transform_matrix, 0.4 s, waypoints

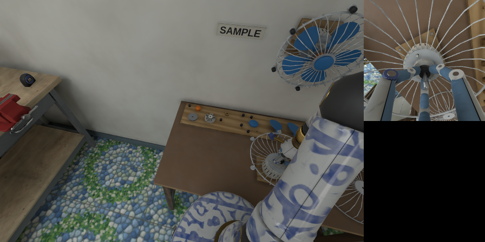R 423 -183 875, 5 -3 -100, 57 -82 6, 22, tips 0 -17 144, 18 10 146, -17 10 145. Base. Camera 14 168 1548, 61 14 -78, 23 -97 0
matrix: 0.820 0.571 0.052 0.423 0.573 -0.819 -0.033 -0.183 0.024 0.057 -0.998 0.875; gripper: 0.022; thumb: 0.000 -0.017 0.144; index: 0.018 0.010 0.146; middle: -0.017 0.010 0.145
base: 0.000 0.000 0.000

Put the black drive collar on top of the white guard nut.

matrix: 0.820 0.571 0.051 0.423 0.572 -0.819 -0.038 -0.184 0.020 0.060 -0.998 0.874; gripper: 0.079; thumb: 0.000 -0.057 0.145; index: 0.039 0.023 0.146; middle: -0.046 0.026 0.146
